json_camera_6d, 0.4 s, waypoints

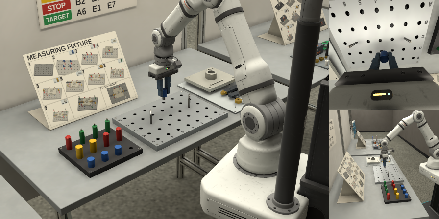R -3 -68 1848, 0 88 47, -75 31 -58, 23. Camera 949, 0 -88 -48
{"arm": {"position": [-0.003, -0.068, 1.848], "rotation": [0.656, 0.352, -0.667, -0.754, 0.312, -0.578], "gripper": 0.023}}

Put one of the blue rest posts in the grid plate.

{"arm": {"position": [0.025, -0.057, 1.921], "rotation": [0.656, 0.355, -0.666, -0.755, 0.316, -0.575], "gripper": 0.000}}
